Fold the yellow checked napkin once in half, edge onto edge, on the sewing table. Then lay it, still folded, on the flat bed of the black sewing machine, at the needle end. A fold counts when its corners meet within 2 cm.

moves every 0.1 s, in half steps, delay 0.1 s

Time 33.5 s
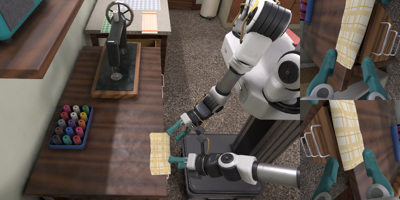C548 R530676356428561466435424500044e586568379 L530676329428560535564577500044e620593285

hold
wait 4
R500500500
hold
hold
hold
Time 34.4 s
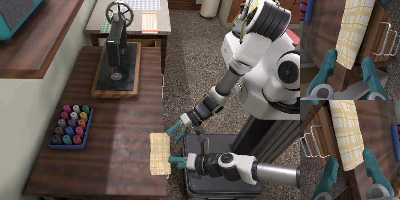C548 R530676356428561466435424500044e586569379 L530676329428560535564577500044e620593285

R500518503500500500504 L496516501500500500504e487510499
R497536502 L490532502e480524499
R487544502 L482536503e476530500
R478534501 L477528502e478526501
R470520502 L471514501e470514499
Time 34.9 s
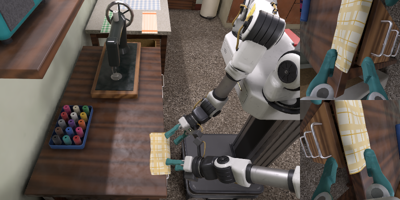C548 R528682355428561466435424500048e585574378 L527681329428560535564577500047e617597285

R468508503 L467506501e467508499
R471500504 L470500502e469502497
R478496503 L478496501e477500499
R488490501 L491492501e489494498
R500482500 L500486500e499490498
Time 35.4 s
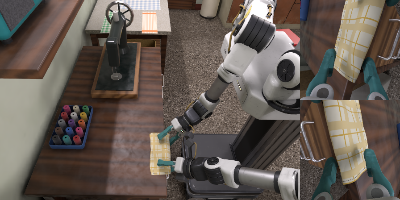C548 R521684356428561466435424500048e581578379 L520683329428560535564577500048e610599285

R508478501 L506486501e503488498
R511478502 L507486503e506490498
L505490504e504494499
R503494500 Le504496499
hold
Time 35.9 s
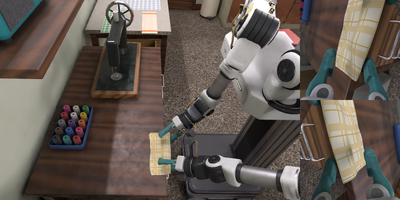C548 R522680356428561466435424500048e582574380 L521680329428560535564577500048e610596284

R501498502500500500460 L501500502500500500460
R501498502500500500460 L501500502500500500460
R501498502500500500460 L501498502500500500460
hold
R501498502500500503463
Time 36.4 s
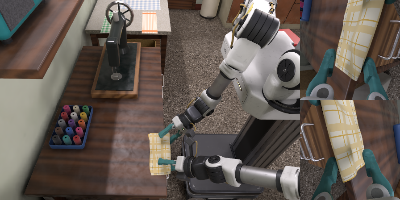C548 R522680356428561466435424500034e582574380 L521680329428560535564577500048e610596284

hold
hold
L501498502500500500465
hold
L496492501498500501497
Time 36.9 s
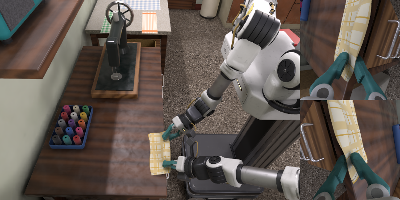C548 R522680356428560466436423500003e582574379 L522680329428560535564577500004e610596284

hold
L501500502500500500505
hold
hold
hold
